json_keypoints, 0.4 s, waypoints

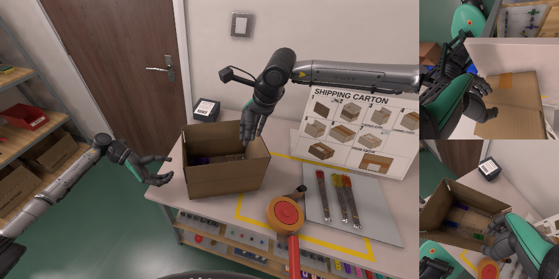R 443 -104 1069, -41 13 -91, 91 -6 -42, 28, tips 15 26 125, 21 68 125, 4 68 126, -13 69 122, -27 71 109. L 442 142 928, 16 -99 -3, 54 6 84, 36, tips 15 -21 124, 21 -72 125, 4 -72 125, -12 -73 122, -28 -74 109. Base. Head 0 45. Camera 90 -1 1435, 69 0 -72, 0 -100 0
{"right": {"points": [492.1, -119.0, 1177.7, 421.7, -102.5, 1078.9, 464.9, -105.1, 1059.2], "thumb": [14.8, 25.7, 124.8], "index": [20.9, 68.0, 125.4], "middle": [4.2, 68.4, 125.8], "ring": [-12.5, 68.5, 121.6], "little": [-27.4, 71.1, 108.7]}, "left": {"points": [422.7, 260.5, 932.1, 457.3, 143.8, 951.8, 426.8, 140.4, 904.8], "thumb": [15.0, -21.0, 124.5], "index": [20.8, -71.9, 125.3], "middle": [4.1, -72.4, 124.9], "ring": [-12.2, -73.2, 121.6], "little": [-28.0, -74.2, 109.3]}, "base": [0.0, 0.0, 0.000], "head": [0.000, 0.786]}

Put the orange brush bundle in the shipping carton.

{"right": {"points": [465.7, -221.8, 1175.6, 413.8, -188.4, 1070.0, 452.0, -211.9, 1054.4], "thumb": [14.9, 25.6, 124.7], "index": [20.8, 68.1, 125.4], "middle": [3.8, 68.2, 126.1], "ring": [-12.5, 68.6, 121.6], "little": [-27.4, 71.2, 108.8]}, "left": {"points": [423.2, 261.1, 932.3, 457.6, 144.5, 951.8, 427.3, 141.0, 905.2], "thumb": [14.9, -20.7, 124.5], "index": [20.9, -72.3, 125.1], "middle": [4.1, -72.5, 124.9], "ring": [-12.2, -72.7, 121.6], "little": [-27.9, -74.4, 109.3]}}
